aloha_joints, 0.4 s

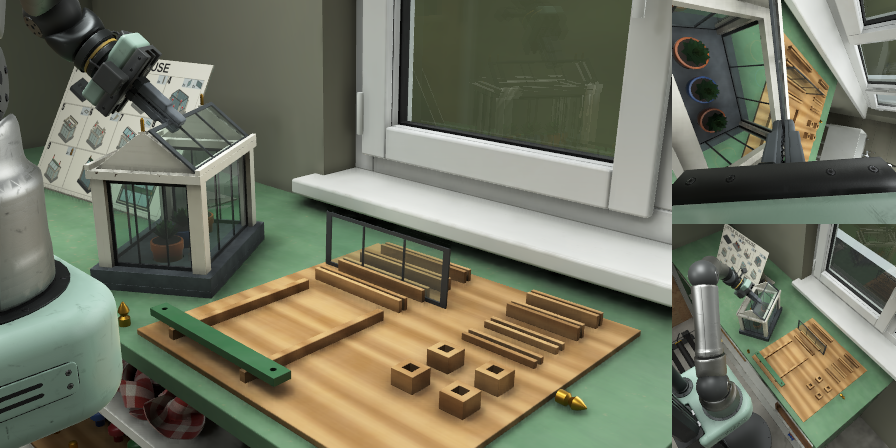R joints -57 44 0 92 -46 74 48, 448 334 1008, 42 -62 -66, 37 -54 75, 2. Torso joints 588. Camera -117 -582 1209, 66 68 -32, 72 -69 0
[-0.991, 0.763, -0.006, 1.608, -0.808, 1.294, 0.839, 0.02, 0.588]

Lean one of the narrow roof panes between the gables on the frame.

[-1.025, 0.801, -0.026, 1.591, -0.834, 1.328, 0.873, 0.00, 0.588]
